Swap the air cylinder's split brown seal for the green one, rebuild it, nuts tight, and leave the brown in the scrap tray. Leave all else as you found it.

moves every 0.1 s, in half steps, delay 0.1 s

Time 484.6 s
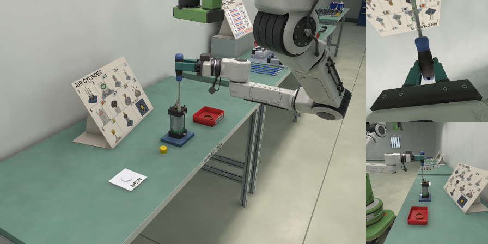C527 R489587540403498523477501403032e609597474

R502504504500542500500
R502504504498542501500
R503504505498542501500
R502504504498542501500e493504508
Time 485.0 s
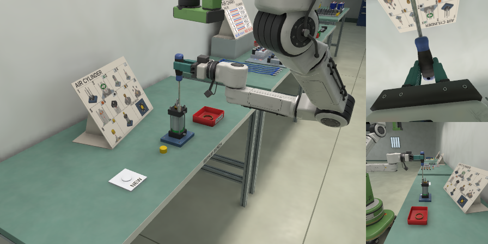C527 R489587541413498549451501413032e610599468

R502504504498540501500
R502504504498528501500
hold
hold
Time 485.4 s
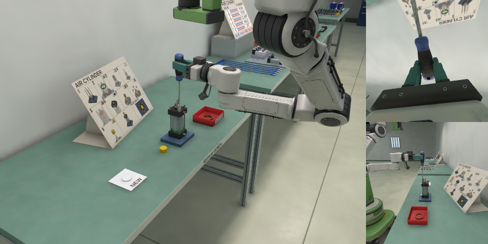C527 R489587542426498567433501426032e609599470

hold
R500502500501494502500
R499500498501484502500
R499494498500484500500
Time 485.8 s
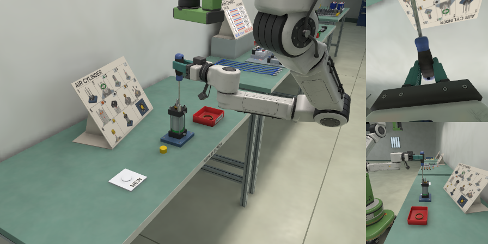C527 R490587542426498567433501426032e609600470

R497488499
R499484498
R499484498
R500484500
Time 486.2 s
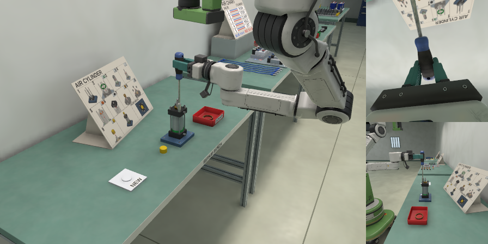C527 R489585541421498561439501421032e611597472

R498486501500498500500
R496488497502488499500
R492488493504476498500
R489492492505466497500
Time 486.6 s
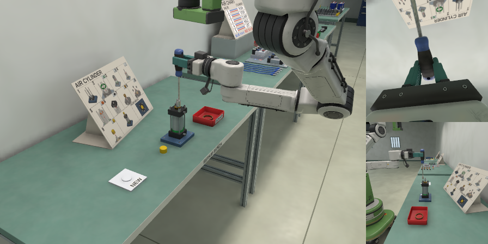C527 R489582541419498559441501419032e612595474

R486496491505462497500
R488500490508462498500
R490502490508462498500
R493502490506462499500
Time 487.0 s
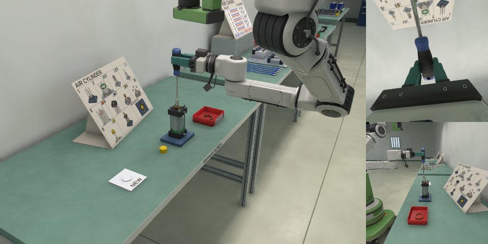C527 R486581540407497536464505407032e611595475

R494500489506462499500
R494500489506462499500
R497502490506462499500
R500502491507462501500
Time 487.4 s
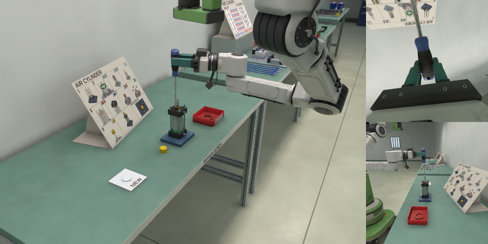C527 R485582537400497509490510401032e608594480

R500500491507460501500
R501502493507460501500
R503502494507462501500
R506502494508462502500
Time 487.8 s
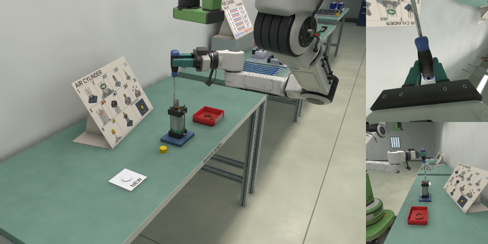C527 R485582536402497481519515403032e603589490

R506502494506462503500
R507502496506462503500
R508504498505464502500
R508508498505468502500
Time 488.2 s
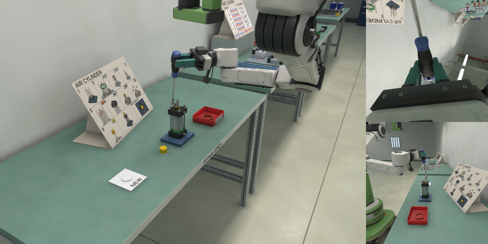C527 R487583535412497452547521414032e594582503

R506510499504476503500
hold
R500502500500496500500
R500500500
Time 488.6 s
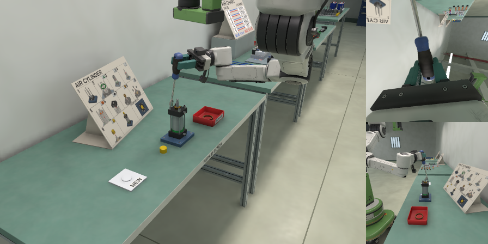C527 R488585535420497440558523422032e589580507

hold
hold
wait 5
R500504500501500502500
R500508500
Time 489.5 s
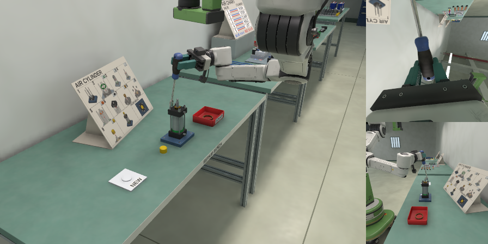C527 R488585535420497440558523422032e589580507

R500510500
R500506500
R499502503
R497500504
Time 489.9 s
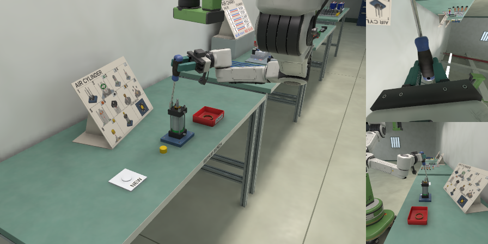C527 R488587535420497440558523422032e588581507

R494500506
R493500508
R490498512496502497500
R486498516493506495500
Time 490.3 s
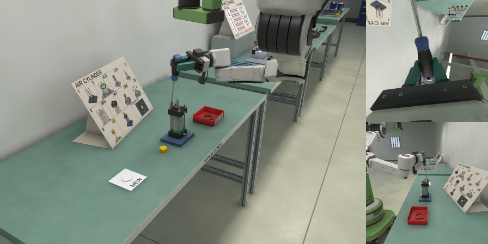C527 R486587537420497440558520421032e587580508

R479498520492510493500
R478498523489512492500
R479500525489514492500
R482502521490518494500
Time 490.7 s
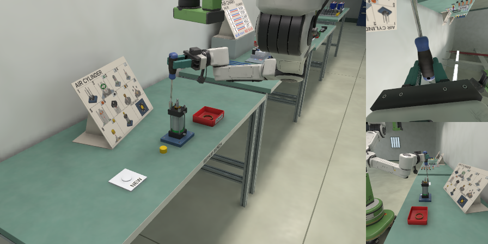C527 R483586540417497445555510417032e586579509

R486504516493522495500
R491504514494524497500
R495502512495524498500
R496502509497522499500
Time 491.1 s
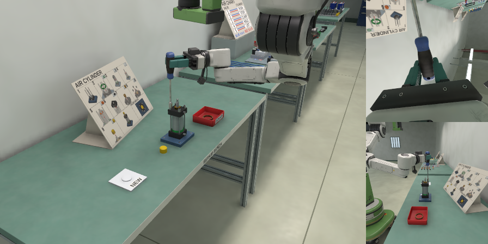C527 R480587544409497458542502409032e588581506

R498500505500514500500
R499500503500506500500
hold
R500500500
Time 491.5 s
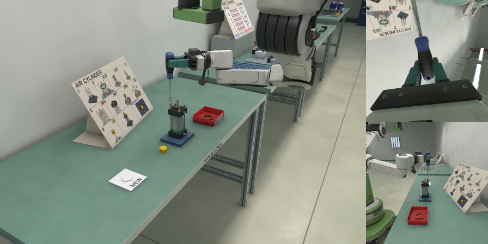C527 R480587545406497466534500406032e592583503

hold
R500502500502508499500
R498502501502524499500
R499504503502536499500
R500504504500540500500
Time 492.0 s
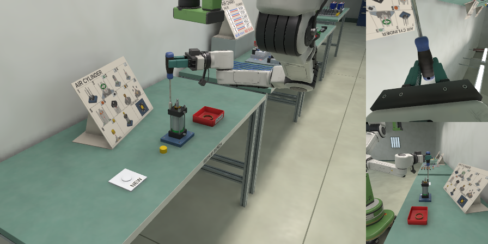C527 R480587545403498476524501403032e596587498

R500504504500540500500
R500504504500540500500
R500504504500540500500
R500504504500542500500
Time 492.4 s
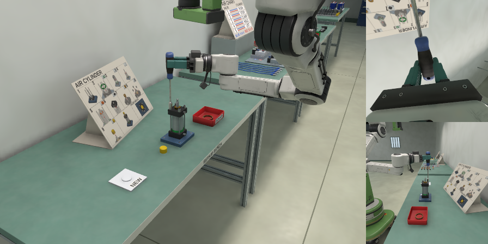C527 R480587545400497499501501400032e600592490

R500504504500542500500
R501504506500542500500
R501502506500542500500
R503502505500542500500
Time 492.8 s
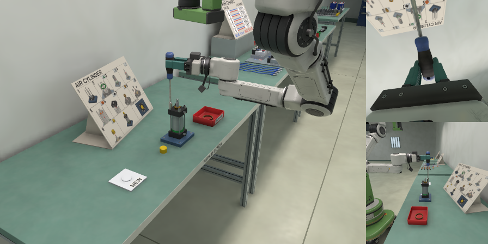C527 R480587546403497526474501403032e603597481

R503502505500542500500
R503502505500544500500
R503502505500544500500e488512495
R503502505501544502500
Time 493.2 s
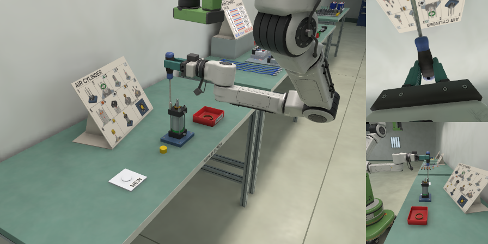C527 R480587546414498551449501414032e603600477

R503502505501536502500
R502502504e484510500
Re493504499
hold
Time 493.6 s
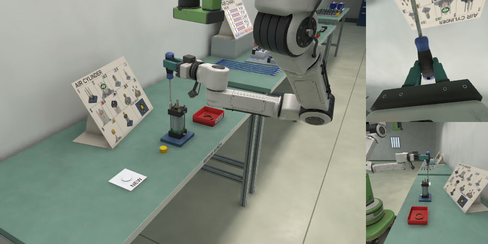C527 R480587547426497567433501426032e600602478

R502502504500506500500
hold
hold
R501500502500494500500
R500498500500484500500
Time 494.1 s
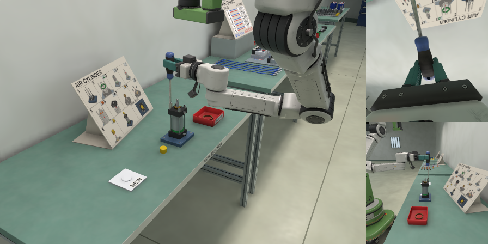C527 R480587547426497567433501426032e600601478

R500494500500486500500
R499488498
R499484498
R499482498
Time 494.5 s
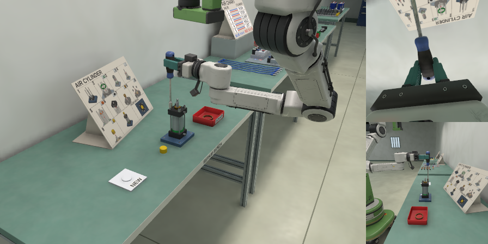C527 R480586547421498561439500421032e602599479

R500484500
R500486500500496500500
R499486498502486499500
R500486496504476498500
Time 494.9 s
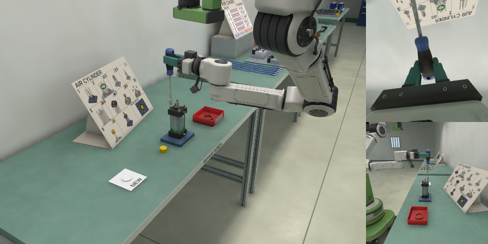C527 R480583547420498560440500420032e604596482

R502492495505468497500
R503498496508462498500
R504500495508460498500
R505502493506462499500
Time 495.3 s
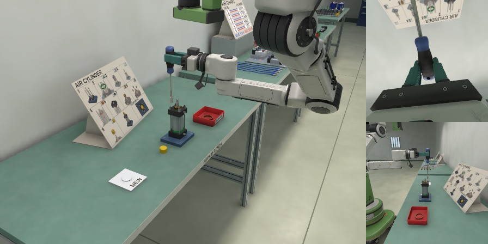C527 R480581546409497542458504410032e605595481

R507500492506462499500
R508502494506462499500
R511502494508462498500
R510502493508462498500
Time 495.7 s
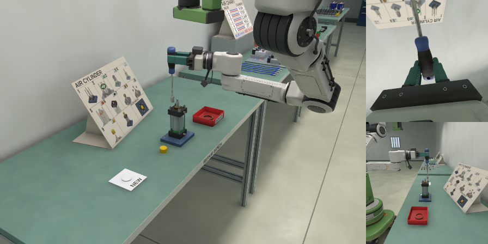C527 R482582545401497516484509402032e604594484

R512500493506460499500
R515500494505460502500
R516502496505462502500
R519502497508462502500
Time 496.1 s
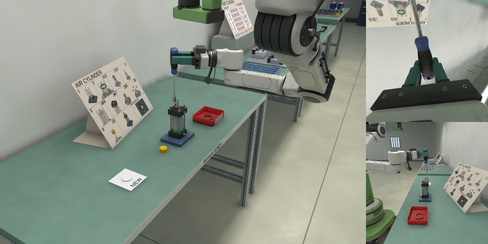C527 R484582544401497487512514402032e601589492

R520502499508462502500
R520502499506462503500
R522504499505462502500
R523504501505462502500
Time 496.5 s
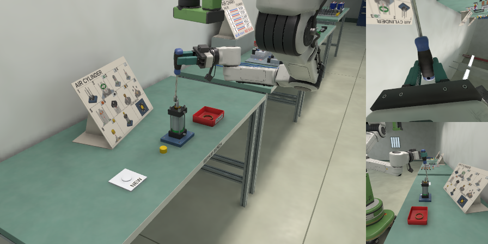C527 R488583543408496461538519409032e595582501

R519506501505468502500
R513508502504478503500
R507506501502488504500
hold
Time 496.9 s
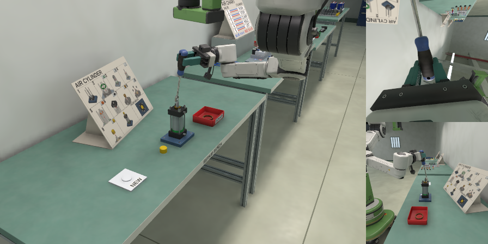C527 R493584544420496441557523421032e586577510

hold
hold
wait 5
R502506499
R504510500
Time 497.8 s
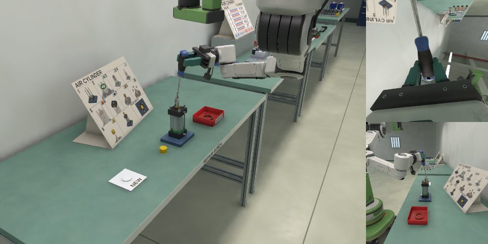C527 R493585544420496440558523422032e586577510

R504510500
R502506499
R496504502
R496502505
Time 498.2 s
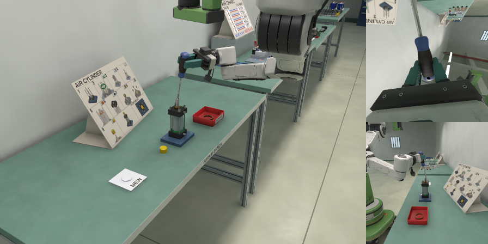C527 R493587544420496440558523422032e586578510

R495500507
R493500508
R488500511498502496500
R485498515492506493500
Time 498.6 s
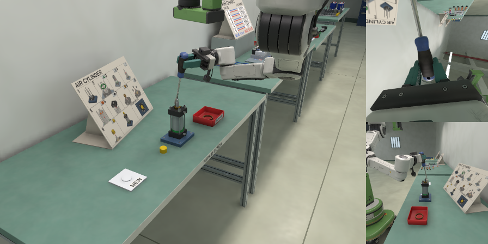C527 R492587545420495440558522422032e584577511

R482498521489510492500
R479500525488512490500
R478500523488514490500
R482502521491518491500
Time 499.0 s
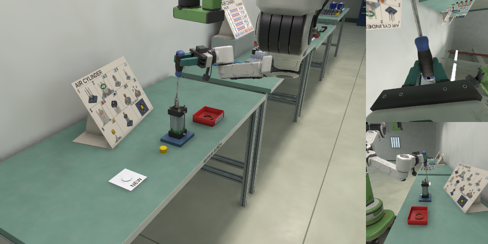C527 R488586549416496445554510417032e582576512

R487504518492522493500
R491506514493524495500
R495502512494524497500
R498500508496522497500
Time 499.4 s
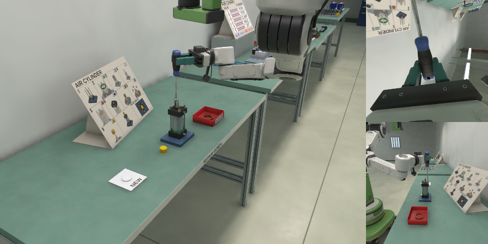C527 R486587552410497457543503410032e586578509

R500500504497514499500
hold
hold
R500500500
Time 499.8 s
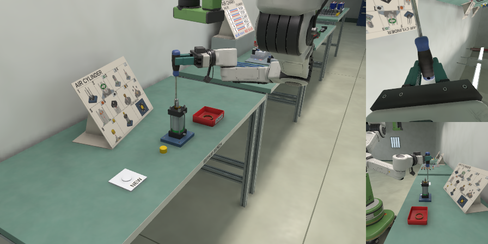C527 R486587554406496466534501406032e589581506

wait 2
R500502500501516497500
R500504500501530497500
R501504502500538500500
R500504504499540498500
